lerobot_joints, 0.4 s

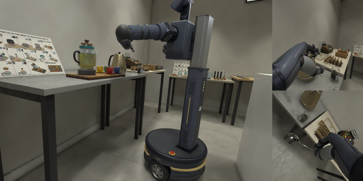R joints 46 92 -24 132 91 -75 8, 398 -338 1048, 2 -20 -98, 85 51 -8, 0, tips 14 42 124, 24 52 125, 6 54 126, -10 43 56, -22 42 51. L joints 49 76 -62 128 121 3 -5, 483 134 1046, 23 -84 -48, -80 12 -59, 46, tips 15 -16 124, 24 -77 125, 6 -78 126, -10 -40 66, -22 -39 60. Torso joints 649. Base. Camera -559 1161 931, 67 -72 -19, -72 -69 7
{"right_j1.pos": 46.0, "right_j2.pos": 91.9, "right_j3.pos": -24.2, "right_j4.pos": 131.9, "right_j5.pos": 90.8, "right_j6.pos": -74.9, "right_j7.pos": 8.0, "right_grip.pos": 0, "right_thumb_x.pos": 13.7, "right_thumb_y.pos": 41.7, "right_thumb_z.pos": 124.4, "right_index_x.pos": 23.9, "right_index_y.pos": 52.4, "right_index_z.pos": 125.0, "right_middle_x.pos": 5.8, "right_middle_y.pos": 54.0, "right_middle_z.pos": 125.6, "right_ring_x.pos": -10.0, "right_ring_y.pos": 43.1, "right_ring_z.pos": 56.2, "right_little_x.pos": -21.8, "right_little_y.pos": 41.7, "right_little_z.pos": 50.7, "left_j1.pos": 49.0, "left_j2.pos": 76.3, "left_j3.pos": -61.7, "left_j4.pos": 128.1, "left_j5.pos": 121.3, "left_j6.pos": 2.5, "left_j7.pos": -5.0, "left_grip.pos": 48, "left_thumb_x.pos": 14.9, "left_thumb_y.pos": -16.1, "left_thumb_z.pos": 124.5, "left_index_x.pos": 23.7, "left_index_y.pos": -77.1, "left_index_z.pos": 125.3, "left_middle_x.pos": 6.5, "left_middle_y.pos": -77.7, "left_middle_z.pos": 125.5, "left_ring_x.pos": -9.7, "left_ring_y.pos": -40.3, "left_ring_z.pos": 65.8, "left_little_x.pos": -21.5, "left_little_y.pos": -38.7, "left_little_z.pos": 59.6, "t1.pos": 649.3, "forward.pos": 0.0, "left.pos": 0.0, "turn_left.pos": 0.0}

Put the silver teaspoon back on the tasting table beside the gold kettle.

{"right_j1.pos": 45.7, "right_j2.pos": 92.2, "right_j3.pos": -24.4, "right_j4.pos": 132.0, "right_j5.pos": 90.8, "right_j6.pos": -74.4, "right_j7.pos": 8.0, "right_grip.pos": 0, "right_thumb_x.pos": 15.5, "right_thumb_y.pos": 56.2, "right_thumb_z.pos": 119.5, "right_index_x.pos": 21.0, "right_index_y.pos": 43.6, "right_index_z.pos": 120.9, "right_middle_x.pos": 5.4, "right_middle_y.pos": 47.0, "right_middle_z.pos": 122.4, "right_ring_x.pos": -10.1, "right_ring_y.pos": 43.3, "right_ring_z.pos": 56.1, "right_little_x.pos": -21.4, "right_little_y.pos": 41.7, "right_little_z.pos": 50.6, "left_j1.pos": 49.5, "left_j2.pos": 59.2, "left_j3.pos": -71.5, "left_j4.pos": 126.4, "left_j5.pos": 132.0, "left_j6.pos": 31.8, "left_j7.pos": -7.6, "left_grip.pos": 48, "left_thumb_x.pos": 15.4, "left_thumb_y.pos": -16.1, "left_thumb_z.pos": 124.5, "left_index_x.pos": 23.6, "left_index_y.pos": -76.8, "left_index_z.pos": 125.2, "left_middle_x.pos": 6.5, "left_middle_y.pos": -77.7, "left_middle_z.pos": 125.5, "left_ring_x.pos": -9.7, "left_ring_y.pos": -40.3, "left_ring_z.pos": 65.9, "left_little_x.pos": -20.8, "left_little_y.pos": -39.2, "left_little_z.pos": 59.8, "t1.pos": 650.8, "forward.pos": 0.0, "left.pos": 0.0, "turn_left.pos": 0.0}
